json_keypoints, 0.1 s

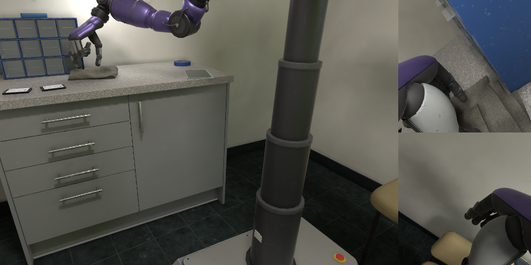R 660 78 1328, 0 0 -100, 100 0 0, 168, tips 26 -18 216, 37 182 218, 7 183 219, -22 184 213, -49 181 180. L -480 1016 983, 5 0 -100, 100 0 5, 46, tips 26 -32 217, 26 -132 220, 11 -76 130, -18 -70 116, -37 -68 104. Camera -663 -636 1231, 43 82 -39, 89 -46 0
{"right": {"points": [659.9, 77.7, 1448.3, 565.9, 77.9, 1328.4, 753.9, 77.7, 1328.3], "thumb": [26.2, -18.5, 216.2], "index": [36.9, 182.4, 218.3], "middle": [6.9, 183.1, 219.3], "ring": [-21.9, 183.8, 212.8], "little": [-49.1, 180.7, 180.0]}, "left": {"points": [-486.6, 1016.2, 1102.8, -447.4, 1016.1, 984.7, -513.1, 1016.2, 981.2], "thumb": [26.0, -32.3, 217.3], "index": [26.4, -132.2, 219.9], "middle": [10.9, -76.4, 129.7], "ring": [-17.6, -70.3, 115.6], "little": [-37.1, -68.2, 103.8]}}

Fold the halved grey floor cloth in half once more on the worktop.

{"right": {"points": [659.8, 77.6, 1448.3, 565.8, 77.7, 1328.3, 753.8, 77.6, 1328.4]}, "left": {"points": [-486.9, 1015.0, 1103.0, -448.1, 1014.8, 984.9, -513.1, 1014.9, 981.4], "thumb": [26.1, -32.3, 217.3], "index": [26.2, -131.8, 219.9], "middle": [10.8, -76.7, 129.8], "ring": [-17.9, -70.4, 115.4], "little": [-36.5, -67.8, 104.3]}}
